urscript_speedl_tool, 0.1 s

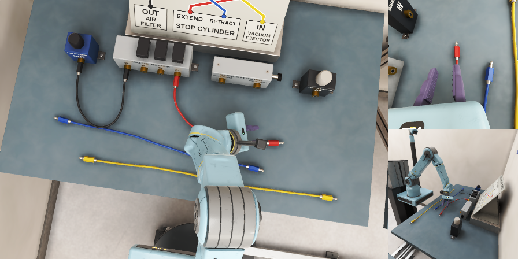R 172 1043 118, 78 62 11, 13 1 -99, 30. Camera 1105, 0 99 14, 100 0 0

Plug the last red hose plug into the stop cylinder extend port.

speedl(in_tool([-0.007, 0.026, 0.063, -0.25, 0.00, 0.22]), a=5)
rq_move(147)
